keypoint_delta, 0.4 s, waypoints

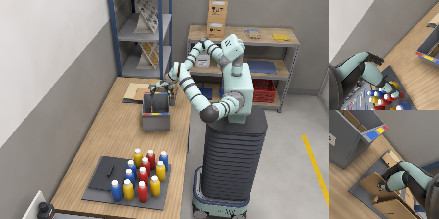R 34 1197 1838, 0 100 0, -99 0 14, 0, tips 12 33 104, 18 44 104, 4 44 106. L -30 884 1318, 0 100 0, 99 0 -13, 81, tips 13 10 103, 18 -89 104, 3 -90 105. Base. Camera 1307, -1 60 80, 100 1 0

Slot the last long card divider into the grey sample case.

R498500485t501510496i499496498m501494497 L500500500500500500500500500 B500500500
